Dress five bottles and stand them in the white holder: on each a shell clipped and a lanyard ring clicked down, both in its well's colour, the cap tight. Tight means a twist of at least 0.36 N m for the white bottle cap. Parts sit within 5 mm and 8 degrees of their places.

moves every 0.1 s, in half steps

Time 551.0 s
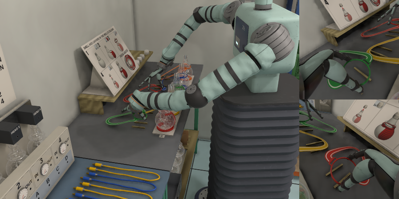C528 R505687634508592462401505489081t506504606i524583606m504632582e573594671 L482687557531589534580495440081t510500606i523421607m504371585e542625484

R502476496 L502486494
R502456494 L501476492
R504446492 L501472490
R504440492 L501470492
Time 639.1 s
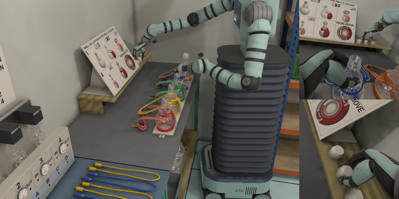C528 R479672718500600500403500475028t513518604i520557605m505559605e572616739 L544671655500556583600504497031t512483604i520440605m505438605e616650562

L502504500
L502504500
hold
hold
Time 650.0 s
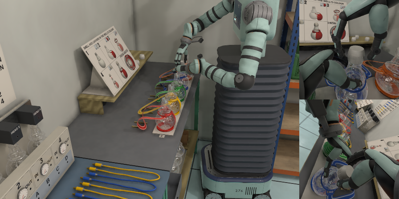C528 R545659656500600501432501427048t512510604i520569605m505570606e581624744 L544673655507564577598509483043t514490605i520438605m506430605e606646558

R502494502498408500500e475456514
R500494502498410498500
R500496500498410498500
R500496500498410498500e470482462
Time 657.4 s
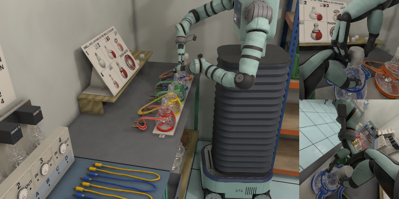C528 R545660656500600501468501405029t511515604i520556605m505558605e575613747 L544672656507564577598509483041t514488605i520438605m505430605e607646558

R500498500498606502500t506541483i497477491m499478490
R500498500498606502500
R500498500500606502500 Lt502460482i498524493m500524493
R500498500502606502500m505478490 Li498525492
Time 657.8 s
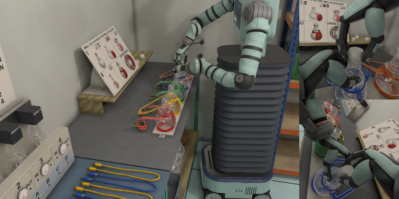C528 R544660656501600499409501458024t512518604i525553605m498556605e579625739 L544672656507564577598509483035t516483604i520440605m505431605e607646558

R500498500502598502500e528572406
R502498500502560502500
R504498502504522502500
hold
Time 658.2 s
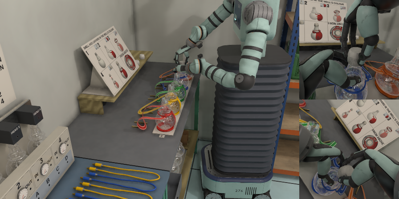C528 R544660656500600499400501503024t513517604i525552605m498555605e583635726 L544672655507564577598509483034t516484604i523441605m507432605e607646558

Ri492480491m506479489
R502498502500502502500
R502498500500516500500t503539482i491479490
R502498500500532500500
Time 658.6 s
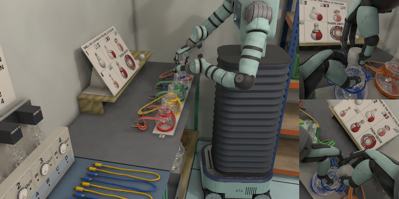C528 R544660656500600500400500510025t512517604i526552604m502557605e584636724 L544672656507564577598509483034t516484604i523442605m507432605e607646558

R502498500500538500500
R502498500502538500500e534532442
R504498500502540500500
R504498502500538500500 Lt503459482
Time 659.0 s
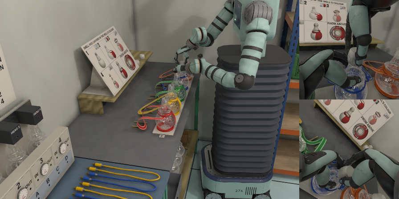C528 R544660656500600500408500538026t509517604i520554605m501558606e592644711 L544672656508564577598509483034t516484604i523442605m507433605e606646558

R504500502500522500500t508539483i496478490m503475487
R502500502502508500500
R502498504
Ri492478489
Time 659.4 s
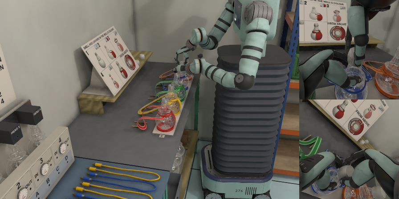C528 R544660656500600501412500547025t509518604i525552605m503558606e596646706 L544672655507564577598509483034t517484604i523442605m507433605e606646558

hold
Rt509539483i492477489
hold
hold
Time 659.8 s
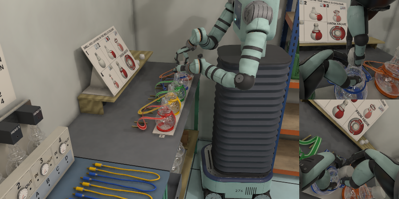C528 R544660656500600500412500547026t509517604i521554605m502559606e596646706 L544672656507564577598509483034t517484604i523442605m507433605e606646558

R502498502t510539482i496477489 Lt503459482i494523491
Ri497478490
hold
Rt509534487i497480492m502476488
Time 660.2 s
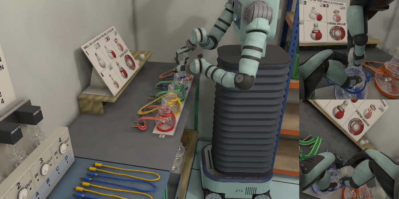C528 R544660656500600500412500547027t509517604i518555605m501558606e596646706 L544672656508564577598509483034t517484604i524442605m507433605e606646558

R504498502500500500500t504516497i500491498m502490497
R504498502500498500500t499500500i502500500m499500500
Rt499499500i502501500m496501500
Rt499499500i501501500m499502500
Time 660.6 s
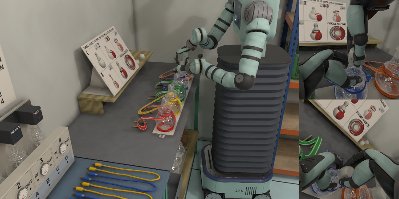C528 R544660656500600500411500546031t509515604i519556605m502561606e595645707 L544672656507564577598509483034t518484604i524442605m507433605e606646558

Rt500499500i500502500m499501500
R504498502500498500500t500496500i500504500m499503500
R502498502500468500500t502493500i500512500m500509499 Li493524491
R502498502500432500500i500514499m502511499
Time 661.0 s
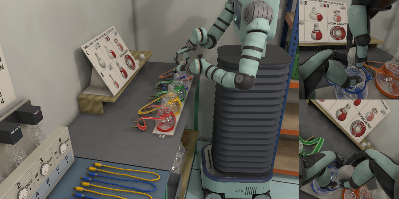C528 R544660656499600501407499537039t509512604i520562606m501565606e592643712 L544672655507564577598509483034t518484604i523442605m507433605e606646558

R502498506500414498500t503497500i500510499m503507499
R502498506498408498500i500503500m503501500
R502496502498406498500i500499500m502498500
R504494500498404498500t501501500i501498500
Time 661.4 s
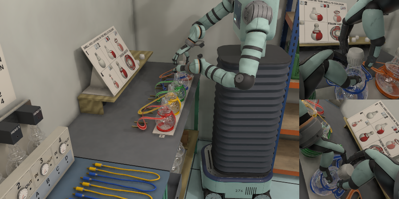C528 R544661656499600501405500470049t512509604i519570605m505571605e579627736 L544672655507564577598509483034t518484604i520441606m506433605e607646558

R502496500498404498500i501499500
R500496500498402498500i501500500m500499500
R500496502498404498500
R500496500498406498500
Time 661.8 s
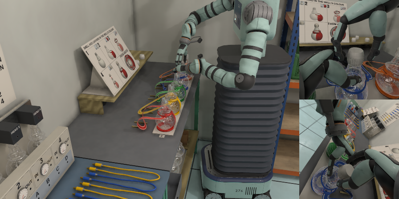C528 R545660656499600501449501414046t513509604i520569605m504567605e575613747 L544672655507564577598510483034t518484604i520441606m506433605e607646558

R500496500498404498500m501502500e474458494
R500496500498408498500
R500494498496438498500m501502500
R500494498498474500500
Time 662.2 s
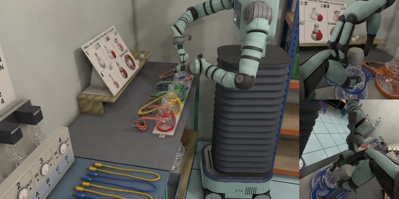C528 R545660656500600500506500400047t513509604i520569605m505569605e571607745 L544672655507564577598510483034t518484604i520441606m506433605e607646558

hold
R502496500500500500500
Rt500502500i500498500m500498500
R502498500500502500500t500505500i500495500m499495500
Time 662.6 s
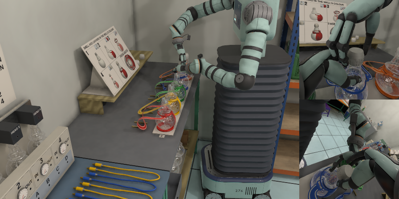C528 R545660656500600500511500401047t513510604i520569605m506569605e570607744 L544672655507564577598510483034t518484604i520441606m506433605e607646558

R502498500500504500500t500505500
Rt500505500i500495500m500495500
R502498502t500504500i500495500m500495500
Rt500504500i500495500m500495500
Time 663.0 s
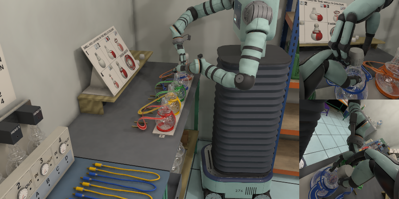C528 R545660656500600500510500400037t513514604i520564605m505564605e571607744 L544672655507564577598510483034t518484604i520441606m506433605e607646558

R502498500500502500500t500504500i500496500m500495500
R500498500500522500500t500499500i500496500m500495500
R500498500500548500500i500495500m500501500
R502498500500562500500t501505499i499498500m500498499 Lt501459482m499523491
